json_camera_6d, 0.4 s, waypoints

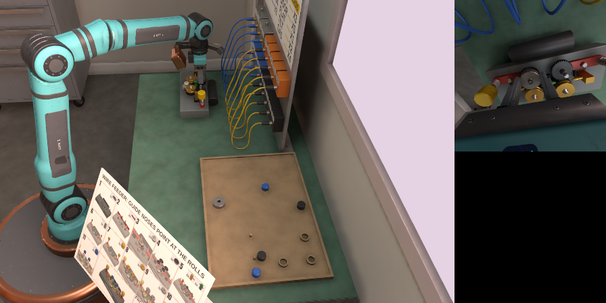R -109 -302 1620, -2 70 71, 8 71 -70, 39. Base. Camera 1018, 2 -70 -71
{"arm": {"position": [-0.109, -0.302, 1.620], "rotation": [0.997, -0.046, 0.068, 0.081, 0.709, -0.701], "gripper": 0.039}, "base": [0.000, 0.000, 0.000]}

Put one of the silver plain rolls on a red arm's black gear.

{"arm": {"position": [-0.110, -0.302, 1.620], "rotation": [0.997, -0.046, 0.068, 0.080, 0.708, -0.701], "gripper": 0.050}, "base": [0.000, 0.000, 0.000]}
